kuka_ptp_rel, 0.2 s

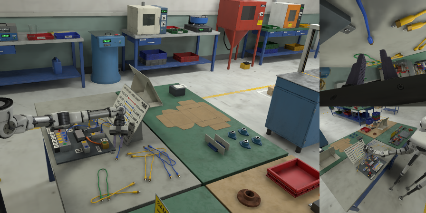R joints -46 68 68 44 -103 -106 -72, 802 133 64, -23 -69 -68, 95 -31 0, 29. Torso joints 684. Base. Camera 493 -1255 1003, 34 84 -43, 93 -35 5

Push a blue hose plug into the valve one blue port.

PTP_REL {A1 -0.11, A2 -0.33, A3 2.32, A4 0.09, A5 -1.44, A6 1.57, A7 0.63}
GRIP(30.0)
SET_torso({t1 -2.8})
